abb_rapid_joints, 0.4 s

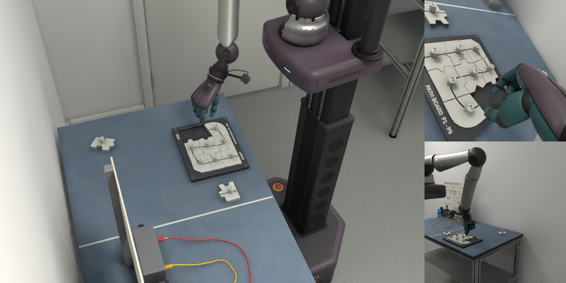R joints 79 83 22 121 -39 -22 -63, 308 -122 78, 0 -1 -100, 91 41 -1, 16, tips 15 25 124, 16 69 126, 7 43 74, -10 40 66, -21 39 60. Torso joints 974. Camera 854 1059 1378, -29 -61 -74, -90 43 0
MoveAbsJ [79.1,82.5,22.5,121.1,-39.4,-22.0,-62.6], vmax, fine, tool0;
g_MoveTo 15.6;
Set_thumb [14.5,25.2,124.5];
Set_index [16.4,68.5,125.6];
Set_middle [6.7,43.1,73.9];
Set_ring [-9.9,40.3,66.2];
Set_little [-20.9,39.2,59.5];
Set_torso [973.9];

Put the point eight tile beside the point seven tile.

MoveAbsJ [69.7,80.6,32.2,106.4,-34.0,-8.5,-54.8], vmax, fine, tool0;
g_MoveTo 17.3;
Set_thumb [14.7,24.7,124.6];
Set_index [15.1,69.1,125.3];
Set_middle [6.7,43.1,74.1];
Set_ring [-10.6,40.4,65.8];
Set_little [-21.3,39.2,59.5];
